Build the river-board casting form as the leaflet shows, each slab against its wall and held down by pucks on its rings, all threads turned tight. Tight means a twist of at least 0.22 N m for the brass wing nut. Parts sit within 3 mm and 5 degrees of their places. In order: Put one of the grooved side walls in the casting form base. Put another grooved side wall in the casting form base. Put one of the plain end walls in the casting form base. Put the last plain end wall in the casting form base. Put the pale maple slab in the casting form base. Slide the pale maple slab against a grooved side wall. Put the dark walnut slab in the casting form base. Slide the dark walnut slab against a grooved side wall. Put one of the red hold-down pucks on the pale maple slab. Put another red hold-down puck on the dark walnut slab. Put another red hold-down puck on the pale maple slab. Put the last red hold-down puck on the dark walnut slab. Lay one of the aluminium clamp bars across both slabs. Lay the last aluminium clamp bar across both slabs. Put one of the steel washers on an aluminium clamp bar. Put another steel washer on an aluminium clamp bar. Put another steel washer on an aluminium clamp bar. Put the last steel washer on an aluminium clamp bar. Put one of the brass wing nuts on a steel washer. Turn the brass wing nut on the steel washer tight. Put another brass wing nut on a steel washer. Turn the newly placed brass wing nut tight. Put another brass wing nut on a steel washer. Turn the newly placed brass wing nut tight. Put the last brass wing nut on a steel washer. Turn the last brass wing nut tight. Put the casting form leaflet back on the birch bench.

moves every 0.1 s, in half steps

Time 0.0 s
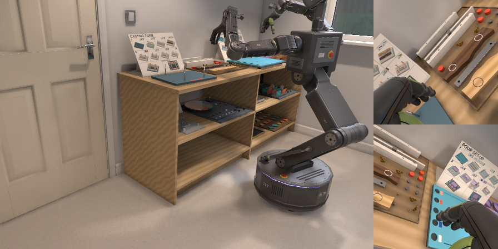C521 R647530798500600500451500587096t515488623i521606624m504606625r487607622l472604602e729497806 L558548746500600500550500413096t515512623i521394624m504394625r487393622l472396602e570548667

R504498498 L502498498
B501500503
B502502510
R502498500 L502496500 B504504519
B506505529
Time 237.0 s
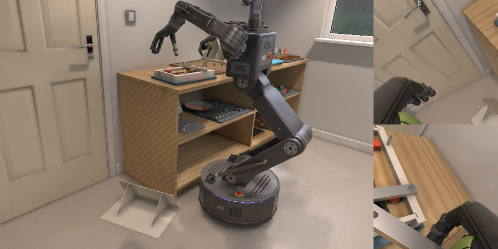C521 R533570774499600500402499517019t515529624i523563625m510563625r491540559l480538554e631525789 L477546610500600500584500445096t515512623i521394624m504394625r487393622l472396602e545522545

R432488420500464502500e419466501
R432490420498464502500e418472497
R432492420498464500500
R432494420500464500500
R432496420500464502500
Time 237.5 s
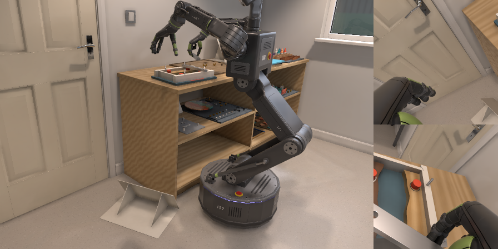C521 R513568751500600500401500483019t515529624i523563625m510563625r491540559l480538554e606518788 L477547610500600500584500445096t515512623i521394624m504394625r487393622l472396602e545522545

R432498420498464502500
R432498422498464502500e407498472
R432500422500464502500e407500466
R432502422500464502500e404510459
R434504426500466500500e408518456
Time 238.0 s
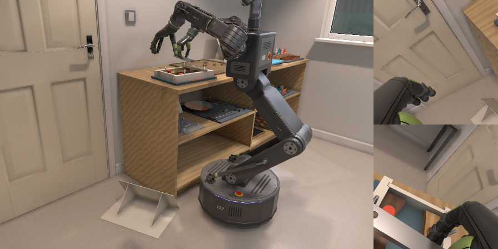C521 R496569731499600500412499453019t515529624i523563625m510563625r491540559l480538554e580519780 L477547610500600500584500445096t515512623i521394624m504394625r487393622l472396602e545522545

R437506433500468502500e418524455
R453512449500476502500e440524463
R471520467500484502500e462522476
R487522487e479518488
R498518498498498500500e492514497
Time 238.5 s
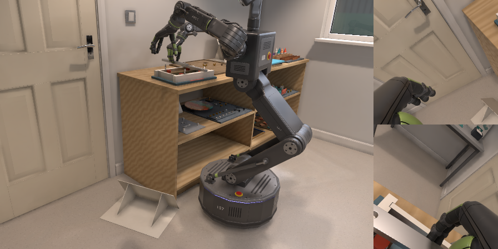C521 R482574716499600500425499434019t515529624i523563625m510563625r491540559l480538554e565525771 L476547610500600500584500445096t515512623i521394624m504394625r487393622l472396602e545522545

R504510500e498506500
R502500500500500502500
hold
hold
hold
hold
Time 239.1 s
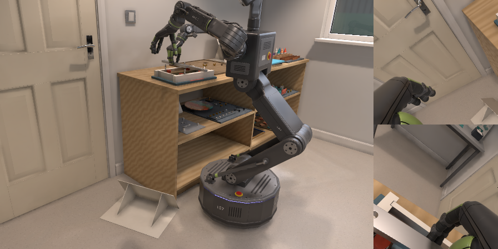C521 R482575716499600499425499434019t515529624i523563625m510563625r491540559l480538554e565526771 L477547610500600500584500445096t515512623i521394624m504394625r487393622l472396602e545522545

R506496503
hold
hold
R504496500
hold
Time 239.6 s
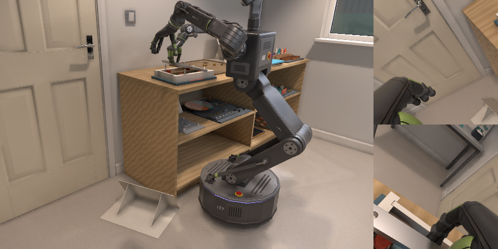C521 R483575716499600499425499434019t515529624i523563625m510563625r491540559l480538554e566526771 L477547610500600500584500445096t515512623i521394624m504394625r487393622l472396602e545522545

hold
R502502502498502500500
R502508502498506498500
R502508500
R502504500498502500500
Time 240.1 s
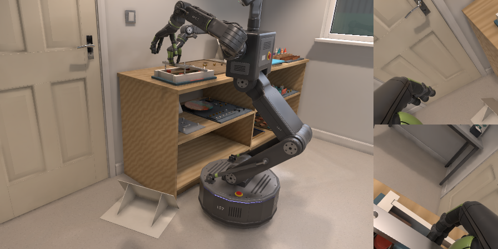C521 R483577716500600498423499436019t515529624i523563625m510563625r491540559l480538554e566526771 L477547610500600500584500445096t515512623i521394624m504394625r487393622l472396602e545522545

hold
hold
hold
R502500500502500500500
R502502498
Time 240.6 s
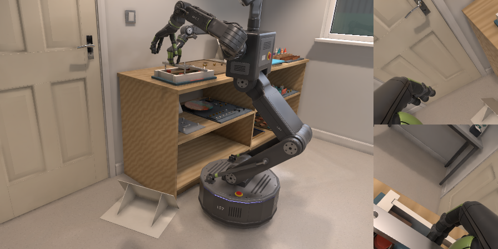C521 R483578716500600499423499436019t515529624i523563625m510563625r491540559l480538554e566527772 L477547610500600500584500445096t515512623i521394624m504394625r487393622l472396602e545522545

R502502498
R502504500
R502506500
R502506500
hold
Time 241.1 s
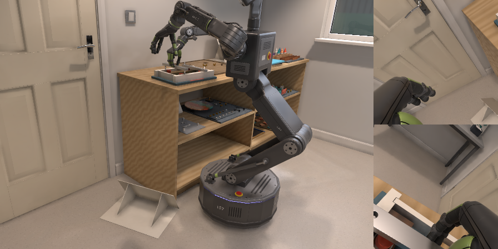C521 R483580716500600499423499436019t515529624i523563625m510563625r491540559l480538554e565528772 L477547610500600500584500445096t515512623i521394624m504394625r487393622l472396602e545522545

hold
hold
R504510502500500502500
R504522502
R504522502
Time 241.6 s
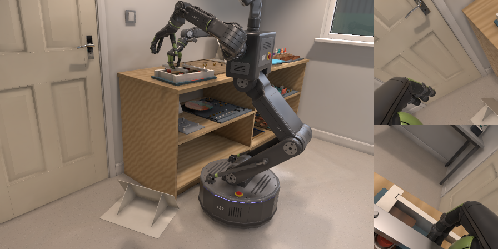C521 R483583716499600499423499436019t515529624i523563625m510563625r491540559l480538554e566529772 L477547610500600500584500445096t515512623i521394624m504394625r487393622l472396602e545522545

R502516500
R502512500
R502508500
hold
hold
R502498500
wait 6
R502500500t502523492i498488496m498489495l500499500
Rt501500500i500499500m500499500l500500501
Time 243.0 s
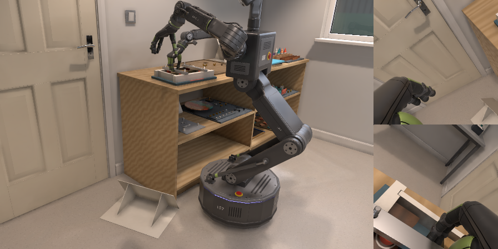C521 R483586716499600499423499436020t515528624i523563626m510564625r491540559l479538555e565531772 L477547610500600500584500445096t515512623i521394624m504394625r487393622l472396602e545522545

Rt500498500i500502500m500502500l500501500
Rt500496500i500504500m501504500l500501500
Rt500492500i500511500m500510500r500500502l500500501
Rt500492500r500500504l500500502
Rt500495500i500506500m497506500
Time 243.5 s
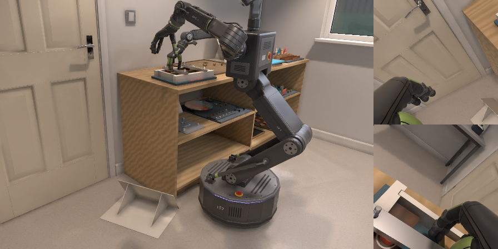C521 R483587716499600499423499436039t515519624i523574626m510573625r491540561l479538556e565531772 L477547610500600500584500445096t515512623i521394624m504394625r487393622l472396602e545522545

Rt500499500m498501500r500500504l500500502
Rt500501500m498499500
Ri501499500m498499500l500500502
Rt500501500r499500502
R502498500m499500500
Rl500501501
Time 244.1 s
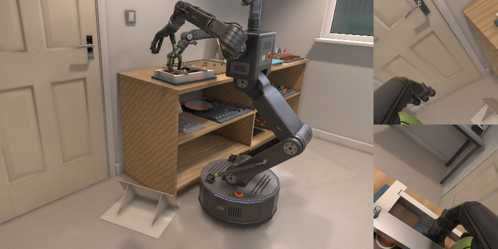C521 R483587716499600499423499436038t515520624i524573626m506573625r490540565l478538559e565531772 L477547610500600500584500445096t515512623i521394624m504394625r487393622l472396602e545522545

R502488500r500500501e500488498
R502468500e500476496
R502454500
R502450500
R502456502
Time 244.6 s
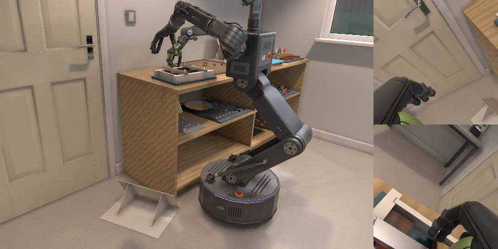C521 R483578716499600499423499436038t515520624i524573626m506573625r490540566l478539559e566526772 L477547610500600500584500445096t515512623i521394624m504394625r487393622l472396602e545522545

R502468502
R502482502
hold
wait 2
Rt500499500i499502500
Rt500493501i498510501m499490495
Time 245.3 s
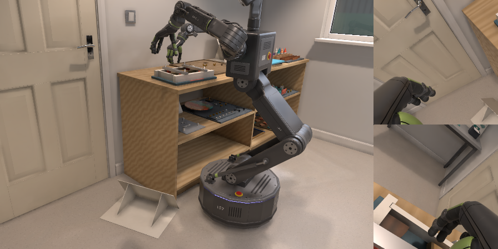C521 R483574716499600499423499436038t515520624i524573626m506573625r490540566l478539559e566525771 L477547610500600500584500445096t515512623i521394624m504394625r487393622l472396602e545522545

Rt500481501i496521501m499475477
Rt500473499i494525499m500473462
Rt500475498i494523497m500482458
Ri497513497m500493475
Ri497506498m501499488
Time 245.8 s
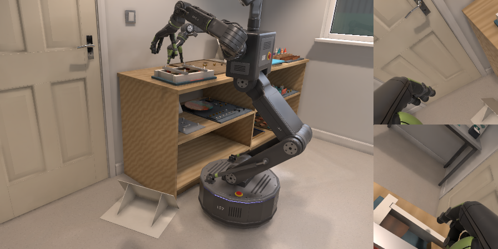C521 R483574716499600499423499436069t515490624i517604624m506544580r490540566l478539559e566525771 L477547610500600500584500445096t515512623i521394624m504394625r487393622l472396602e545522545

Rm500500495
hold
hold
hold
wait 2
R516498520500508500500t500512501i500486502
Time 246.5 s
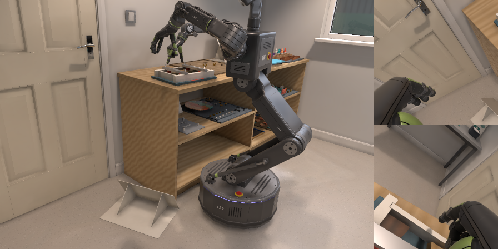C521 R483574716499600499423499436071t515488623i515606624m506544575r490540566l478539559e566525771 L477547610500600500584500445096t515512623i521394624m504394625r487393622l472396602e545522545

R533498544500518500500t500516501i500482498
R549498566500526500500t500514499i500484496e566480541
R560498579500534500500t500510493i500487485e580474543
R565498584500536500500t501511486i501489485e586482542
R567500584500536500500t501510484i501490488e587488536
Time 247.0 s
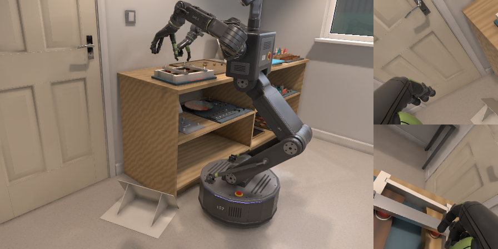C521 R496574734499600499409498458038t515509618i515580612m506544575r490540566l478539559e584520782 L477547611500600500583500445096t515512623i521394624m504394625r487393622l472396602e545522545

R565502584500536500500t501511488i501491495e587492530
R565502584500536498500t500510494i500497499e588498526
R565504586500536498500t500504500e586506521
R565504586500536498500t500505499i501493498m500500498r500500499l501500499e587506515
R565506586502536498500t501500500i500497500m500500499r500501500l501500500
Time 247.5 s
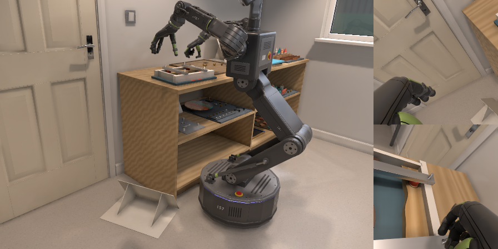C521 R512575755498600499401498488023t516521607i516573607m506544575r490540566l478539559e609521789 L477547610500600500583500445096t515512623i521394624m504394625r487393622l472396602e545522545

R565506584502534500500t500502499r500501500
R565508584500534500500t501505498i501495499m500500499r500500499
R565508586500534498500t501513496i502488495m501500497r500500497l500500498
R563508585500534498500t500500501i500501500m500500501r500499500l500500501
R563510585500534498500t500496501i499506502m500500502r500500501l500500501e567524491
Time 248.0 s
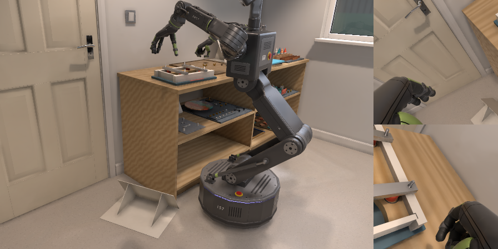C521 R532577780498600499403499524007t517530604i518562604m506544572r490540564l479539558e631528789 L477546610500600500584500445096t515512623i521394624m504394625r487393622l472396602e545522545

R563512585500536498500m500500502e562520489
R563512583502534500500m500500501
R563512583502534500500
R563512585500534498500
R561514585500534498500
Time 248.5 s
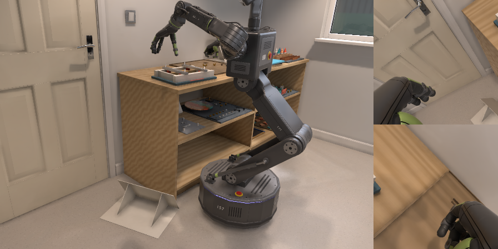C521 R550581804499600500416499555019t517523606i517570607m506543574r490540566l479539560e647535786 L477546610500600500583500445096t515512623i521394624m504394625r487393622l472396602e545522545

R561516585500534498500
R561514585502534498500
R559514585502532500500
R559516585500532500500
R559518587500534500500
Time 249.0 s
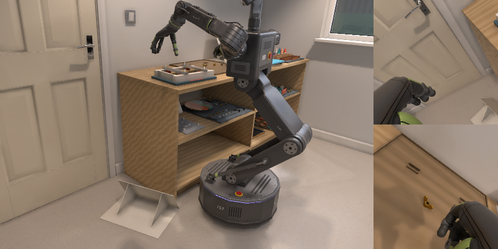C521 R567585827499600500438499578019t517523606i517570607m506543574r490540566l479539560e655539782 L477546610500600500584500445096t515512623i521394624m504394625r487393622l472396602e545522545

R559518587502534498500
R559518585502532498500
R555518582500530500500
R552518578500528500500
R540518561502524498500
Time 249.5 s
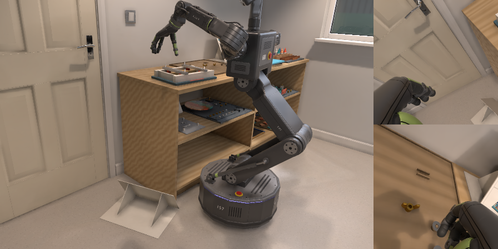C521 R583591850499600500463500593019t517523606i517570607m506543574r490540566l479539560e654540782 L477546611500600500584500445096t515512623i521394624m504394625r487393622l472396602e545522545

R527520543502518498500
R514520524
R505518509
R500510500
hold
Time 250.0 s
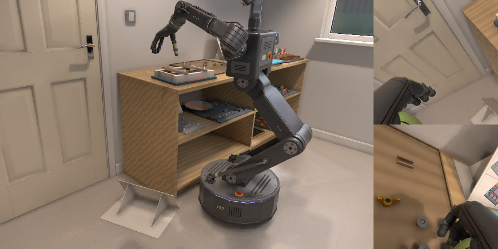C521 R588596857500600501471499596019t517523606i517570607m506543574r490540566l479539560e653540783 L477546611500600500584500445096t515512623i521394624m504394625r487393622l472396602e545522545

R498500500500502500500
hold
hold
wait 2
R496498498
R494498497
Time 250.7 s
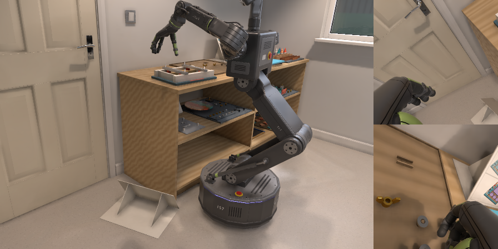C521 R588596857500600501472499596019t517523606i517570607m506543574r490540566l479539560e653540783 L477546611500600500584500445096t515512623i521394624m504394625r487393622l472396602e545522545

R496498500
hold
hold
hold
R498510500
R498522500
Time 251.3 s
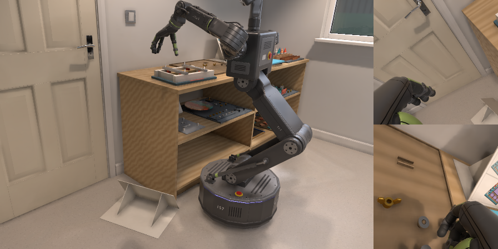C521 R587597856499600501472499596019t517523606i517570607m506543574r490540566l479539560e652540784 L477546611500600500584500445096t515512623i521394624m504394625r487393622l472396602e545522545

R500524500
R500518500500498500500
R500516500
R498514500
R498508500
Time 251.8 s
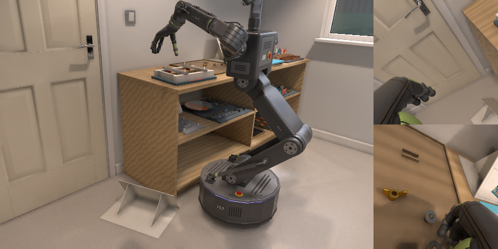C521 R587602856500600501471499596019t517523606i517570607m506543574r490540566l479539560e652540784 L477546611500600500584500445096t515512623i521394624m504394625r487393622l472396602e545522545

hold
hold
Rt500505500i500495500
Rt500510500
hold
Rt500501500i500495500
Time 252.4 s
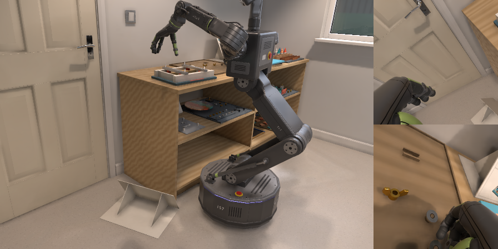C521 R587603856500600501471499596009t517531606i517566608m506543574r490540566l479539560e652540784 L477546611500600500584500445096t515512623i521394624m504394625r487393622l472396602e545522545

Rt500498500
Rt500494500i500499500
Rt500500499i500497499m500500498r500500499l500500499
Rt500503500i500498500m500501500r500499500l501500500
Rm500500501r500500501l501500500
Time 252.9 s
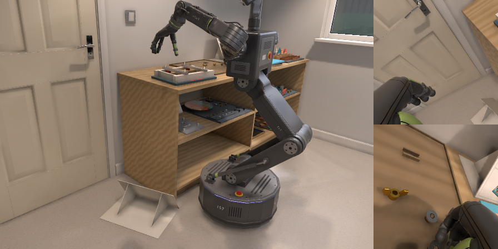C521 R587603856500600501471499596009t517529606i518562607m506543573r490540566l479539559e652540784 L477546611500600500584500445096t515512623i521394624m504394625r487393622l472396602e545522545

Ri500500501m500500501r500500501
Ri500497499m500500499r500500499l500500499
Rt501502499i501496498m500500497r500500497l500500497
Rm500500497
Rt501504498i501495498m500500497r500500497
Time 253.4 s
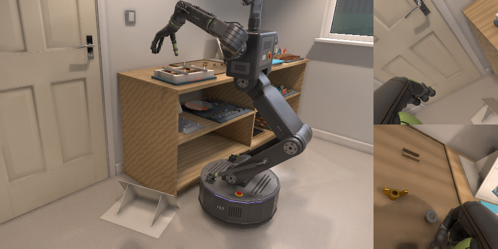C521 R587602856500600501471499596007t518531606i518562608m506544572r490540564l479539557e652540784 L477546611500600500584500445096t515512623i521394624m504394625r487393622l472396602e545522545

Rt500504498m500500497r500500497l500500498
Rm500500497l500500498
Rm500500497r500500497l500501498
Rm500500497r500500497l501501498
R500498502
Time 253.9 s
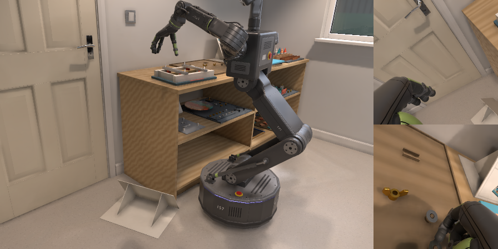C521 R587602856500600501471499596007t518531606i518562608m506544567r490540560l479540554e652540784 L477546611500600500584500445096t515512623i521394624m504394625r487393622l472396602e545522545

R500496502m500500497r500501498l500501498
R498494500
R498490500
R498488500m500501500r499501499
R498484500
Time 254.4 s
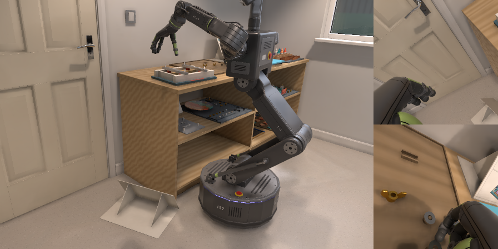C521 R587601857500600501471499596007t518531606i518562608m506544564r490541558l478541552e652540784 L477546611500600500584500445096t515512623i521394624m504394625r487393622l472396602e545522545

R498482500
R498482500
R498488498
hold
hold
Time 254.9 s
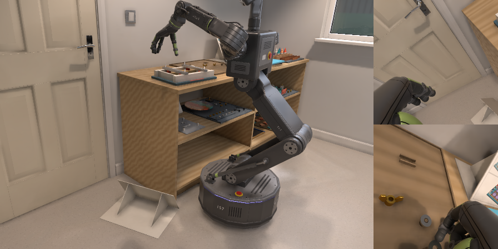C521 R587598856500600501471499596007t518531606i518562608m506545565r490541558l478541552e652540784 L477546611500600500584500445096t515512623i521394624m504394625r487393622l472396602e545522545

hold
R496480498
R489462491
R467460470
R447466448
